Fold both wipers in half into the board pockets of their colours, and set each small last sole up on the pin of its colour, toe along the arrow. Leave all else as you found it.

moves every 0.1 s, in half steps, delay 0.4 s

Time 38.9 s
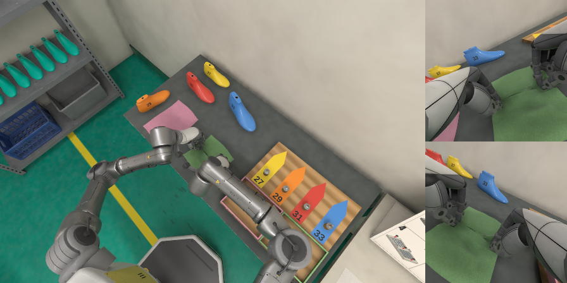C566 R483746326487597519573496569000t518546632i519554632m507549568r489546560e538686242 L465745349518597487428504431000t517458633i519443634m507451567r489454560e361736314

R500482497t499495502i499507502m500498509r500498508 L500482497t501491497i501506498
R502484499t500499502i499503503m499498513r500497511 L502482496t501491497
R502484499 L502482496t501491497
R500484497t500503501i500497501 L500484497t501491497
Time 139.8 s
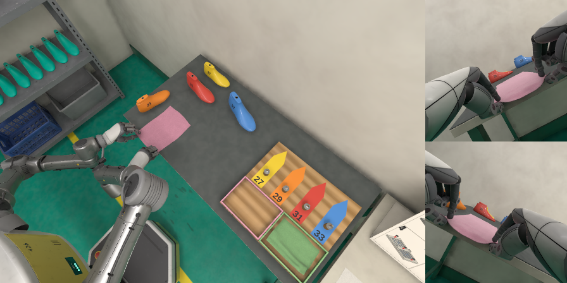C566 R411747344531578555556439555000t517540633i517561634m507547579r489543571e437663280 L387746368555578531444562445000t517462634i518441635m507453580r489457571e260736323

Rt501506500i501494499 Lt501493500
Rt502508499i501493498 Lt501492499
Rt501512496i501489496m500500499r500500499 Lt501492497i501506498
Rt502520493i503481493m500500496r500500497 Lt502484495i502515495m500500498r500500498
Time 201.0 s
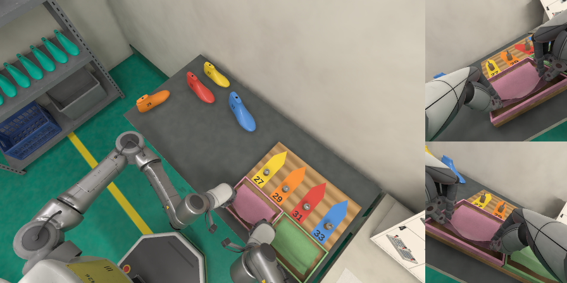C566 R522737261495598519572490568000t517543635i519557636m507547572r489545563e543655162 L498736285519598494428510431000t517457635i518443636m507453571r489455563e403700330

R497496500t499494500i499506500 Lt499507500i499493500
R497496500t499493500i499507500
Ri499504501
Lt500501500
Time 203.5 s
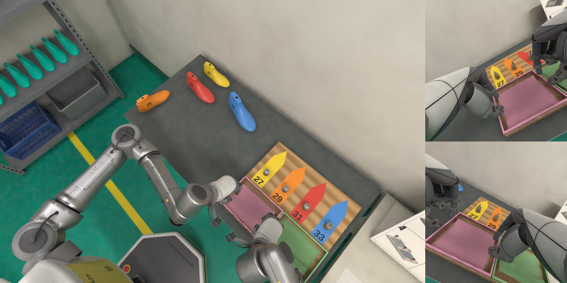C566 R524720263491598516573495569009t516533634i517568635m507547581r489543571e540646159 L500719287515598491428505431008t516467634i517431635m507453580r489457571e407688331

R515546516492500509500 L514548517492500506500
R514546514492500509500 L511546514492500506500
R510538512494500505500 L509540511492500506500
R504524507497500503500 L505524506495500504500
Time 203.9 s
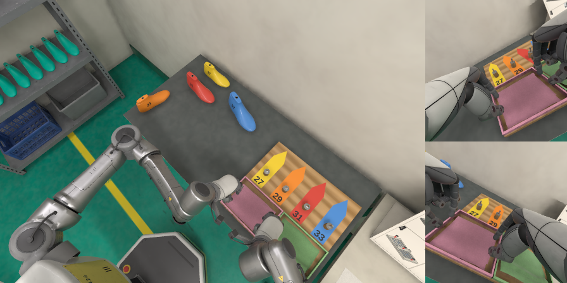C566 R526726265487599512573501569009t516533634i517568635m507547581r489543571e542649164 L502726289511599487428499431008t516467634i517431635m507453580r489457571e406691330

R498512501 L500512503
R497508500 L497506500
R497508500 L497506500
R497508500 L498508501
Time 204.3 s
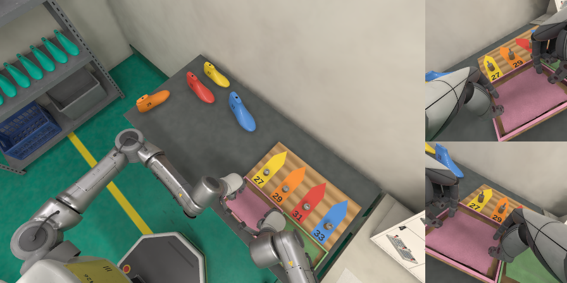C566 R529736268482598506572509569009t516533634i517568635m507547581r489543571e543653169 L505736292505598481428491431008t516467634i517431635m507453580r489457571e407695329

R497508500 L498508501
R497504500 L497504500
R497502500 L497502500
L497502500
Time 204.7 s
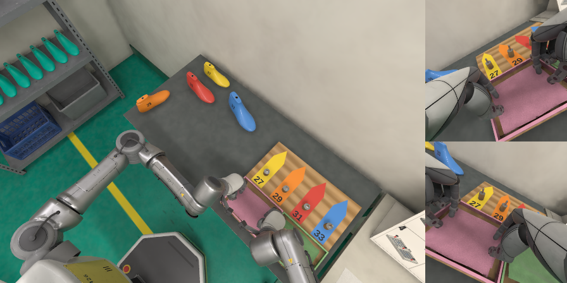C566 R529738268482598506572509569009t516533634i517568635m507547581r489543571e543654169 L505738292505598481428491431008t516467634i517431635m507453580r489457571e406697329

R497500500
R500500500
L498498501
R500498500 L500498503e503494500
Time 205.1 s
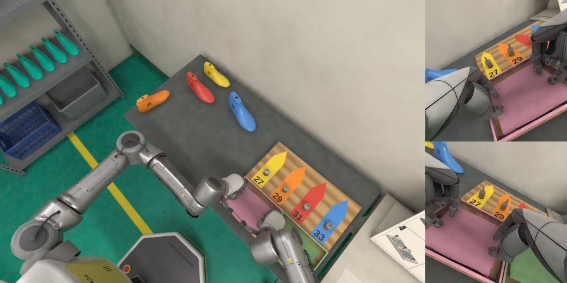C566 R529740268482598506572509569009t516533634i517568635m507547581r489543571e543655170 L505739292505598481428491431008t516467634i517431635m507453580r489457571e406697328

R500496503 L501498502e503492500
R500498503
R501498502 L498498501
R501498502 L500498503
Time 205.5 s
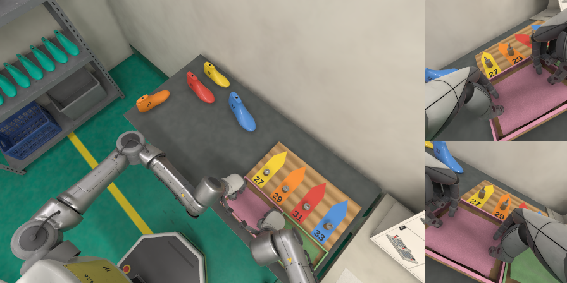C566 R529740268482598506572509569009t516533634i517568635m507547581r489543571e543655170 L505739293505598481428491431008t516467634i517431635m507453580r489457571e406697329

L501498502
hold
hold
R497498500
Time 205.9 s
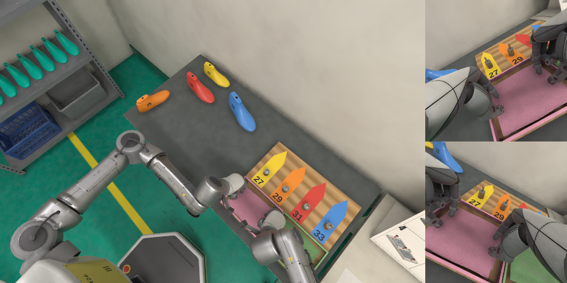C566 R530740269482598506572509569009t516533634i517568635m507547581r489543571e544655170 L506739293505598482428491431008t516467634i517432635m507453580r489457571e406697329

hold
R497500500
L497500500
R500500500
R501500502 L498498501
L500498503i499500501
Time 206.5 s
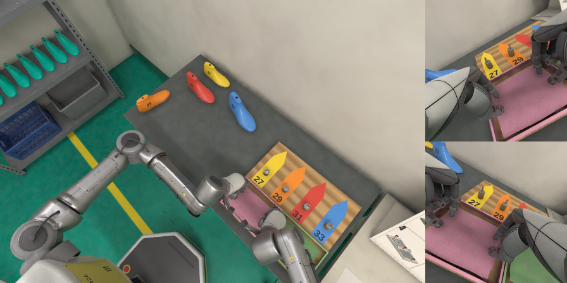C566 R530740269482598506572509569009t516533634i517568635m507547581r489543571e544655170 L506739293505598481428491431008t516467634i517431635m507453580r489457571e407697328

R498498501i499501500 L503498503
R500498503i499502500
L500498503i500499500
R501498502 L500500503
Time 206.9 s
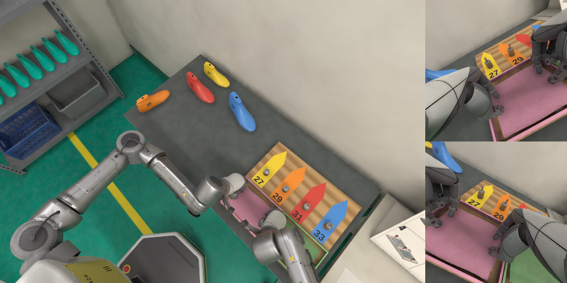C566 R530740269482598506572509569008t516533634i517568635m507547581r489543571e544655170 L506740293505598481428491431008t516467634i517432635m507453580r489457571e407697328

hold
L498498501
hold
Ri499502501 Li499498500
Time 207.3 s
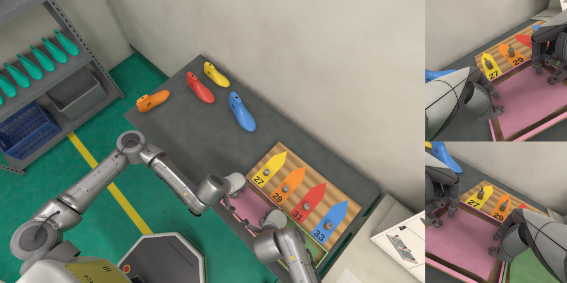C566 R531740270482598506572509569008t516533634i516568635m507547581r489543571e544655171 L507739294505598481428491431008t516467634i516432636m507453580r489457571e407696328

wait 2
R497494500 L497494500
R497490500 L497488500
R497482500 L499482498
R497476500i500499499 L497476500i500501500
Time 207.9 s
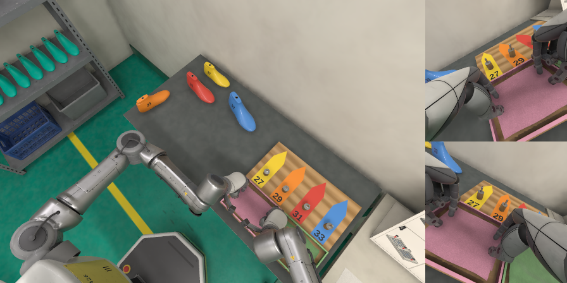C566 R531740270482598506572509569009t516533634i516569636m507547580r489543571e544655171 L507740294505598481428491431008t516467634i516431635m507453580r489457571e407696328

R497468500 L494466502
R499462498 L491454508
R499454498e495478494 L487442513
R499448498e494474492 L484434515
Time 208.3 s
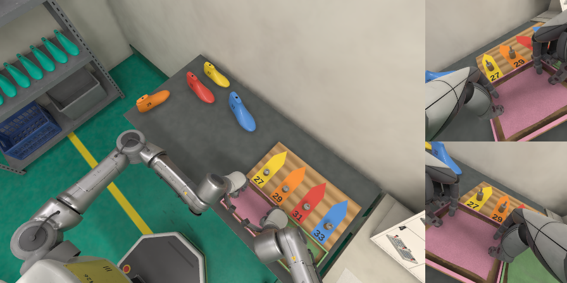C566 R531738270482598506572509569009t516533634i516570636m507547580r489543571e543655170 L507737294505598481428491431009t516467634i516431635m507453580r489457571e407695328

R500444497 L483430517
R500446497 L482430520
R499452498 L476442530501500502500e480460516
R499458498 L468454547e468466521
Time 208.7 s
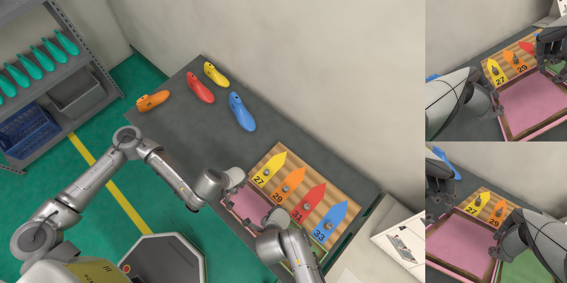C566 R532728270482598506572509569009t516533634i516569635m507547581r489543571e542649167 L505725297505598482428491431008t516467634i516432635m507453580r489457571e406688331

R497464500 L459466564503500500500e451476525
R497470500 L453476575506500501500
R497472500 L448482579507498502500
R497476500 L450486577
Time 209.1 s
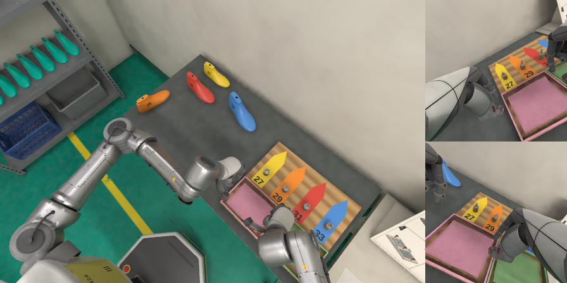C566 R532717269482598506572509569009t516533634i516569635m507547581r489543571e541646165 L500712304505598482428491431008t516467634i516432635m507453580r489457571e401680335

R498472501 L452482578504500502500
R498472501 L450482577505500503500
R497472500 L448480579504500502500
R496472498 L448482579504500502500
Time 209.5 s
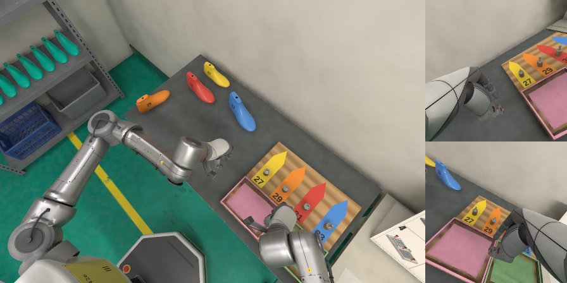C566 R532712269482598506572509569009t516533634i516569635m507547581r489543571e540643164 L490708321504599486429493430008t516467634i516432635m507453580r489457571e387677340

R497472500 L449482580506498501500
R500472500 L449480580506498501500e447482507
R499472498 L449480580507500502500
R497472500 L451480579
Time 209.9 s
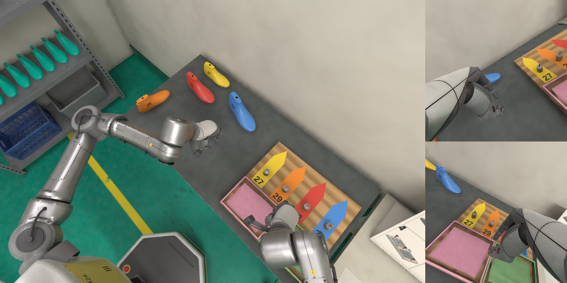C566 R532706269482598506572509569009t516533634i516569635m507547581r489543571e540641163 L479704338503599489429494430008t516467634i516432635m507453580r489457571e373674343

R498472501 L451480579504498502500
R498474501 L451482579506498501500
R497474500 L450484577507500502500
R499474498 L450482577
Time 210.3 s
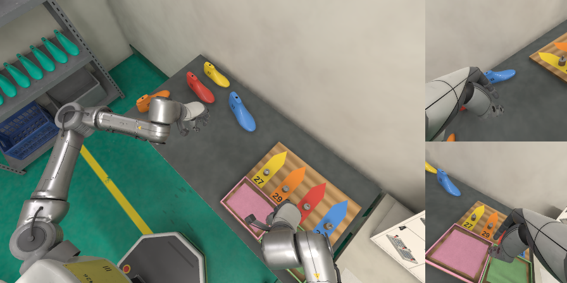C566 R532701269482598506572509569009t516533634i516569635m507547581r489543571e539640162 L470701354502600493429496430008t516467634i516432635m507453580r489457571e364671344

R499474498 L452480578506498501500
R499474498 L454482576506498501500
R499478498 L460486561504500502500e486490499
R499484498 L472490541504500502500e490490498
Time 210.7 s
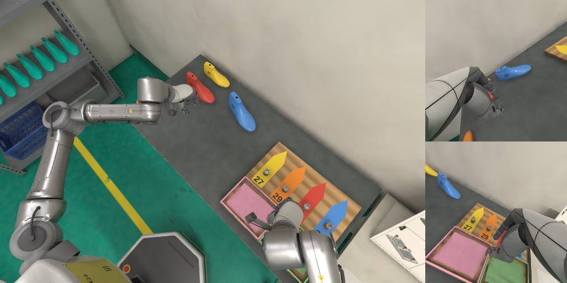C566 R532695270482598506572509569009t516533634i516569635m507547581r489543571e539639162 L459697372500600496429498429008t516467634i516432635m507453580r489457571e355669344

R499490498e497498505 L485492520
R499496498 L494496505
L499496498
hold
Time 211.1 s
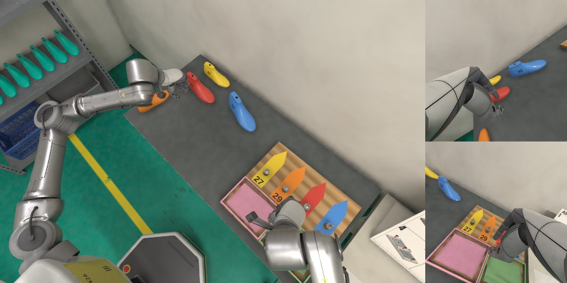C566 R532690270482598506572509569009t516533634i516569635m507547581r489543571e538637162 L449694388499600499429499429008t516467634i516432635m507453580r489457571e349666344

hold
hold
R500500497 L500498497
L502498496
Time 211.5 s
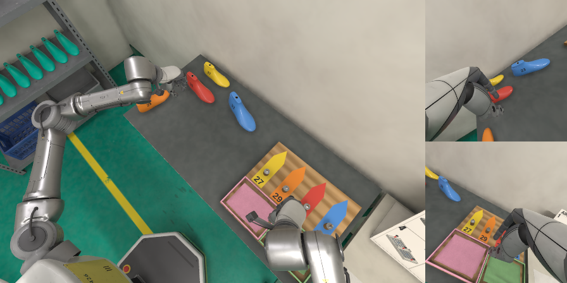C566 R532690270482598506572509569009t516533634i516569635m507547581r489543571e538636162 L449694389499600500430499429008t516467634i516432635m507453580r489457571e349666344

hold
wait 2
Lt500502501i500497501m500500501
Lt498510502i500486502m499499512r500501505
Lt496525502i503472502m498490533r499499525
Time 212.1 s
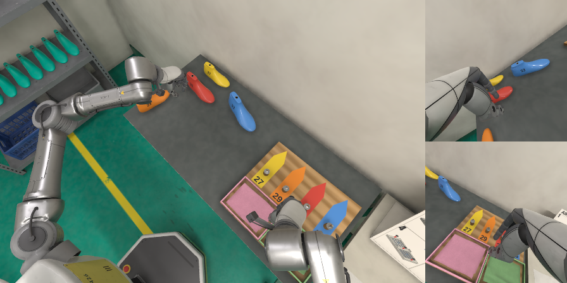C566 R532690270482598506572509569009t516533634i516569635m507547581r489543571e538636162 L449694389499600500430499429008t516467634i516432635m507453580r489457571e349666344

Lt495533500i506468500m497461549r498471553
Lt495531497i507472497m498440540r498441552
Lt497520496i506483497m502447519r500441531
Lm503475502r501463506
Lm502490499r501481498
Lt500501500
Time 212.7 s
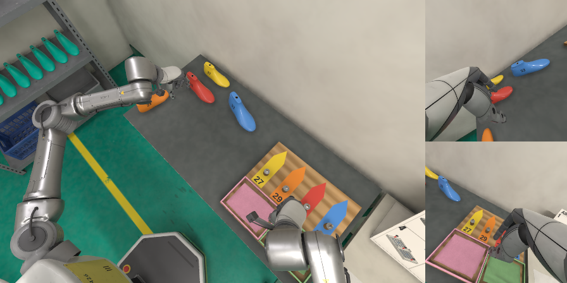C566 R532690269482598506572509569009t516533634i516569635m507547581r489543571e538636162 L449694389499600500430499429051t512491637i519405638m505441616r488454602e349666344

hold
Rt500498501i500502501
Rt498490502i500513503m499501512r500499505
Rt496475502i503528502m498511533r499502528
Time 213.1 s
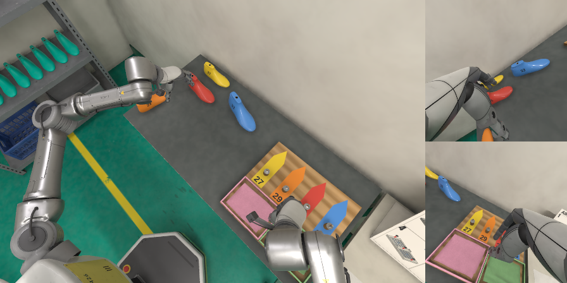C566 R532690269482598506572509569009t516533634i516569635m507547581r489543571e538636162 L449694389499600500430499429103t509510633i525388635m507389635r488390632e349666344

Rt495467500i506532500m497538549r498523552
Rt495469497i505527497m499555539r498560552
Rt497480497i506517497m501551519r499560530
Rr502540506
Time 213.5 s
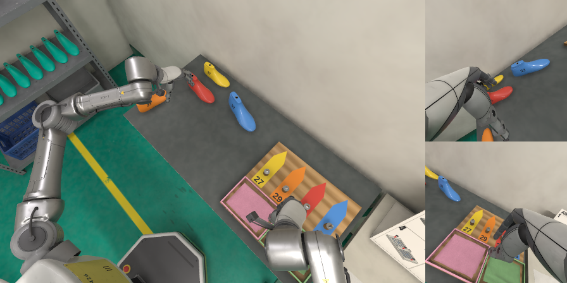C566 R532690269482598506572509569014t515530635i516573637m507547584r490543572e538636162 L449694389499600500430499429103t509510633i525388635m507388635r488387631e349666344

Rm502513500r501518498
Rr501510498
B503501500
Rm500501500r500502500 B510503500
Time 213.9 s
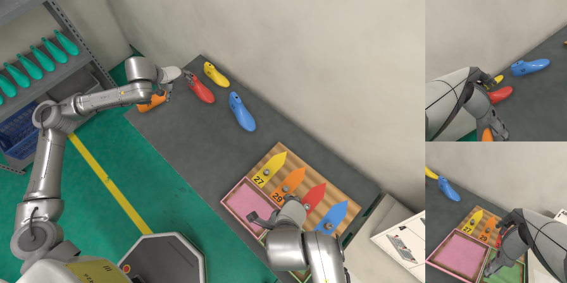C566 R532690270482598506572509569101t509491633i524611635m505605636r487600633e538637162 L449694389499600500430499429103t509510633i525388635m507388635r488387631e349666344

R500500500 B520506500
B530509500
B538511500
B544512500
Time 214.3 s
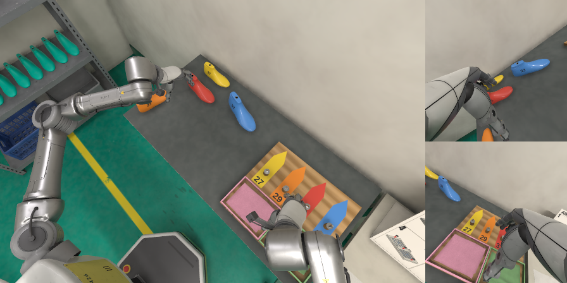C566 R532690270482598506572509569104t509490633i525613635m507612635r489613631e538637162 L449693389499600500430500429103t509510633i525388635m507388635r488387631e349666344

B547514499
B546514499
B544513500
B539511500
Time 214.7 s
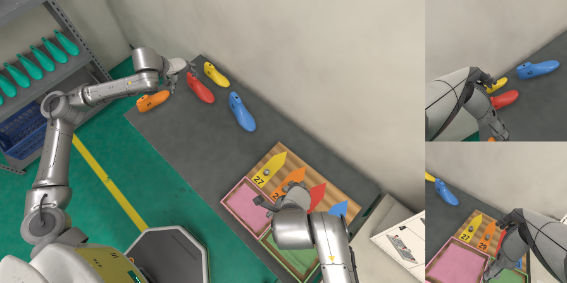C566 R538690281482598506572509569104t509490633i525612635m507613635r489613631e543637174 L454694401499600500430499429103t509510633i525388635m507388635r488387631e355666356

B531509500
B522507500
B512504500
hold
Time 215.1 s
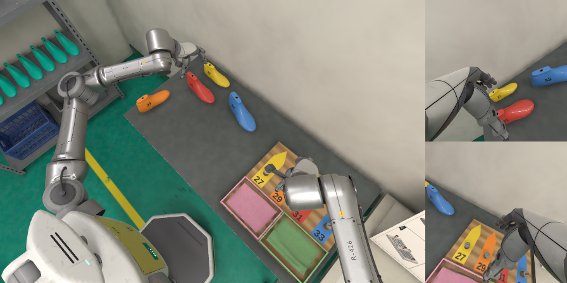C566 R546690301482598506572509569104t509490633i525612635m507613635r489613631e551637193 L463694420499600500430499429103t509510633i525388635m507388635r488387631e363666375

L498496494
hold
hold
hold
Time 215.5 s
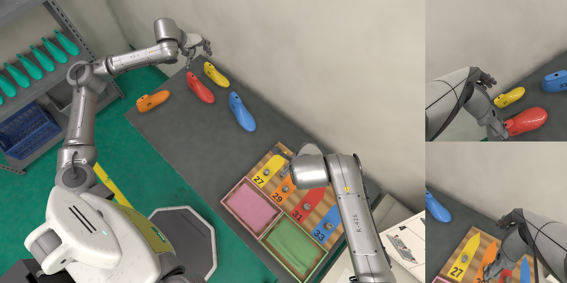C566 R551690311482598506572509569104t509490633i525612635m507613635r489613631e555636202 L467694430499600500430499429103t509510633i525388635m507388635r488387631e367666385

hold
hold
L499498498t500498500i500501500m500501500r500502500
L502506506502500499500t501495501i500505501m500505500r500505500
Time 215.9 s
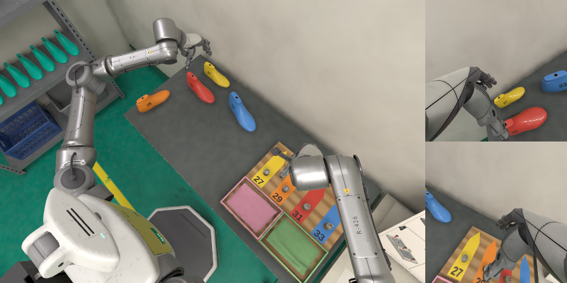C566 R551690310482598506572509569104t509490633i525612635m507613635r489613631e555637203 L467694429499600500430500429103t509510633i525388635m507388635r488387631e367666385

L504514515502498499500t500494501m500502500r500507500
L506522526503498497500t500488502i499508501m500504500r500507500
L509528534505498496500t500498500i500503500m500503500r500502500
L511530535506496495500t501497499i500504499m500506500r500504500
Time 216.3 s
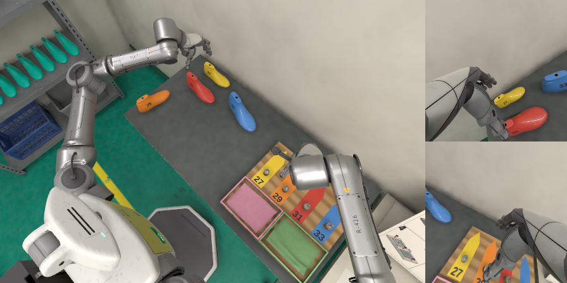C566 R550690310482598506572509569104t509490633i525612635m507613635r489613631e555637203 L467694430499600500430500429103t509509633i525389635m507388635r488388631e367666385

L511528535506496495500t501497499i500505499m500508500r500506500
L509530534506498495500t501492500i500509500m500510501r500509500
L511532530t502490500i500510500m500511500r500510501
L512534527t502489500i500510500m500511500r500511501
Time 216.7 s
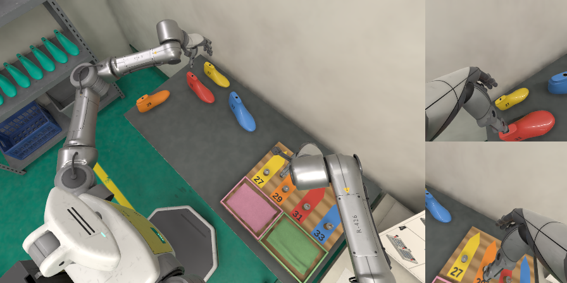C566 R551690310482598506572509569104t509490633i525612635m507613635r489613631e555637203 L470700436501600502431503428090t510501635i525396636m506393635r488395631e370670385

L511536522t502490500i500510500m500511500r500511500
L509536521502498499500t502490500i500510500m500510500r500511500
L509536521t501495500i500502500r500505500
L509534521t500495500i500503500m500501500r500504500
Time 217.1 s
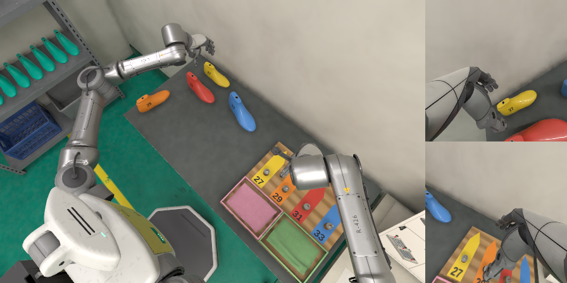C566 R551690310482598506572509569104t509490633i525612635m507613635r489613631e555637203 L472706443504600505432506427073t511494634i525405635m506404636r488404631e373674386

L509532521t500501500i500501500m500501500
L507526518t500499500i500505500m500504500r500503500
L505518512t501496500i500505500
L501508504t500493500i500503500m500501500
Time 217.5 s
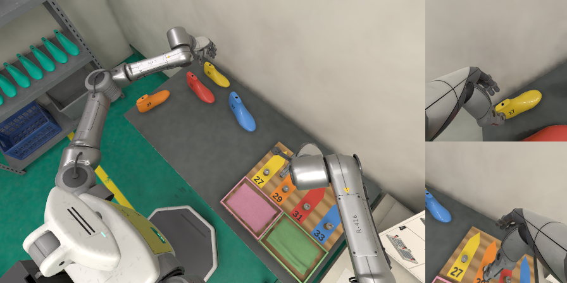C566 R551690310482598506572509569104t509490633i525612635m507613635r489613631e555637202 L475715449504600505432507427049t513482634i525415635m506417635r488417632e379679385

Lt500499500m500501500
L497498497t500501500
Lt500501500i500501500
L499500498t500499500m500501500r500501500
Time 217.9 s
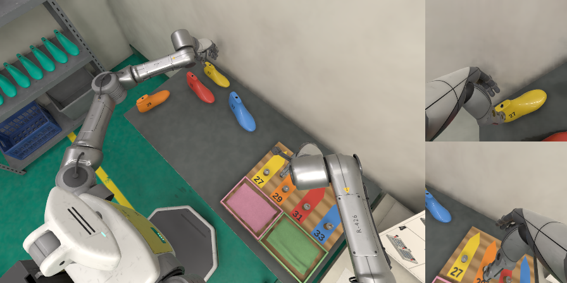C566 R551690310482598506572509569104t509490633i525612635m507613635r489613631e555637202 L477721453504600505432507427044t514480634i525420635m506420635r489420631e381681385

L500514500t500496500i500502500
L500528500t500499500i500501500m500501500
L500534500t500497500i500501500m500501500e509512498
L500532500t500499500m500501500r500501500
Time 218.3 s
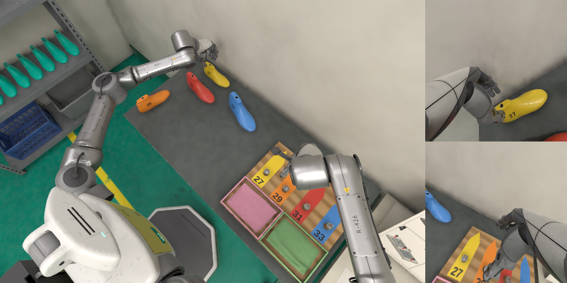C566 R551690310482598506572509569104t509490633i525612635m507613635r489613631e555637202 L477721453504600506432507427040t514478634i525421635m506421635r489420631e381682385

L499522498t500499500
L500514497m500501500r500501500
L499510498
L499508498
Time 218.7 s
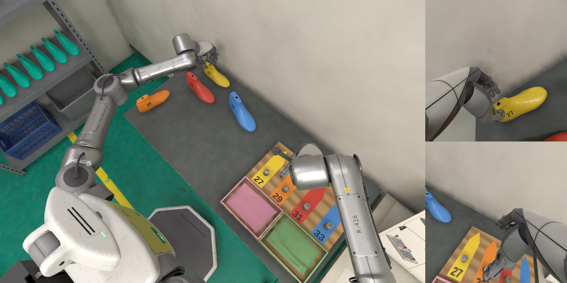C566 R551690310482598506572509569104t509490633i525612635m507613635r489613631e555636202 L477727454504600506432507427036t514475634i525423635m506422635r489421631e382684385

hold
L499498498
hold
hold
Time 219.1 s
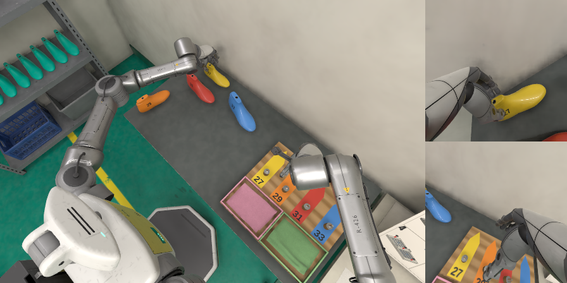C566 R551690310482598506572509569104t509490633i525612635m507613635r489613631e555636202 L477731454504600506432507427035t514475634i525423635m506423635r489422631e382686385

hold
hold
L497496500
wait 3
Lt500497500i500503500m500503500r500504500
Lt501496500i500504500m500505500r500505500
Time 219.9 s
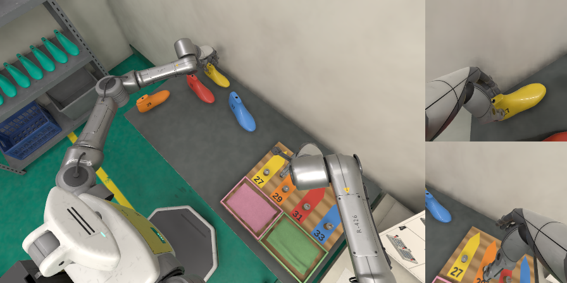C566 R551690310482598506572509569104t509490633i525612635m507613635r489613631e555636202 L477731454504600506432507427035t514475634i525423635m506423635r489422631e382686385

Lt501496500i500504500m500505500r500505500
Lt501496500i500504500m500505500r500505500
Lt501496500i500504500m500505500r500505500
Lt501496500i500504500m501500500r500505500
Lt501496500i500504500m500499500r500505500
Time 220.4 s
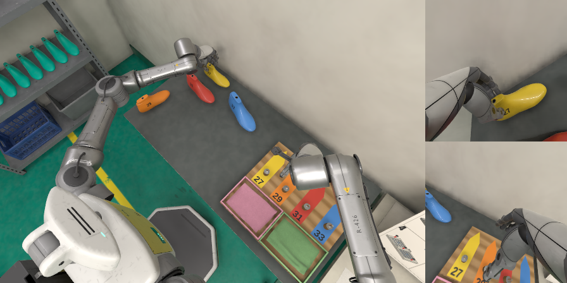C566 R551690310482598506572509569104t509490633i525612635m507613635r489613631e555636202 L477731454504600506432507427028t515471634i525427635m506428635r489427631e382686385

Lt501496500i500505500r500505500
Lt500494498i500503499m500503499r500502499
Lt502480493i499510496m500507497r500504498
Lt504467486i498517493m500511496r500506498
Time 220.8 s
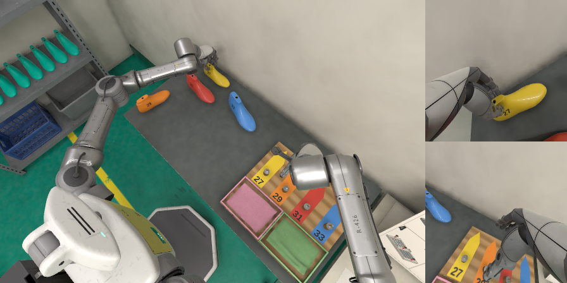C566 R551690310482598506572509569104t509490633i525612635m507613635r489613631e555636202 L477731454504600506432507427021t516468634i525430635m507429636r489432632e382686385

Lt504466484i497520492m499510496
Lt504466484i497520492m499511496r500506498
L499494498t504467485r500507498
L499490498t503467485i498521492
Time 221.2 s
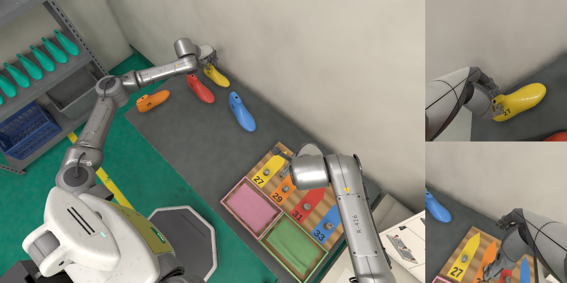C566 R551690310482598506572509569104t509490633i525612635m507613635r489613631e555636202 L477731454504600506432507427017t516465633i525432635m507431635r488434631e382686385

L499484498t503467485
L497480497t503467484
L498478494t503466484i498520492
L498472494t503466484
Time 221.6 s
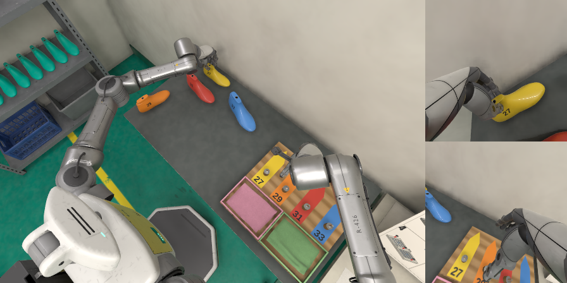C566 R551690310482598506572509569104t509490633i525612635m507613635r489613631e555636202 L477731454504600506432507427016t516464633i524432635m506432635r488435631e382686385

L499466493t503467484
L499466493t503467484
L498466491t503467484
L498466491t503467485
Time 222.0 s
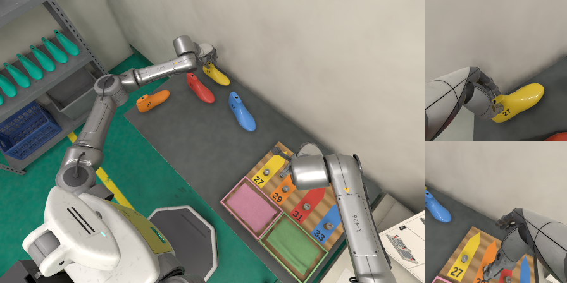C566 R551690310482598506572509569104t509490633i525612635m507613635r489613631e555636202 L477727453504600506432507427016t516464633i524432635m506432635r488435631e382684385

L498474494t502467485
L497486497t502467485
Lt502467485
Lt502467485
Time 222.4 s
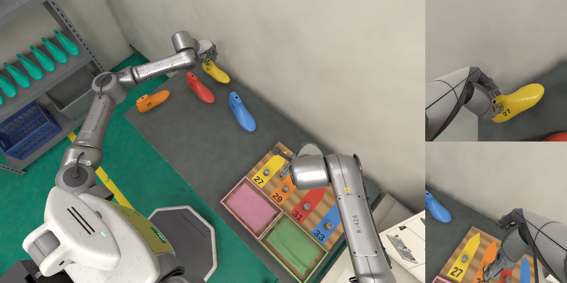C566 R551690310482598506572509569104t509490633i525612635m507613635r489613631e555636202 L477720452504600506432507427016t516464633i524432635m506432635r488435631e381681385

Lt502467485
R496500498 Lt502467485r501506498
R487500497501502507500 Lt502467485
R473504499502506519500 Lt502467485
R455506498504512530500 Lt502467485
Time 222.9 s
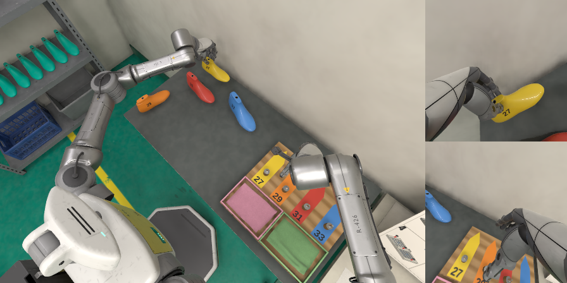C566 R551690310482598506572509569104t509490633i525612635m507613635r489613631e555636202 L477719452504600506432507427016t516464633i524432635m506432635r488435631e381680385

R436506498503518542500 Lt501467485
R421502498502524553500 Lt501467485
R409496499499530565500 Lt501467485
R402486497496536578500e506518501 Lt501467485
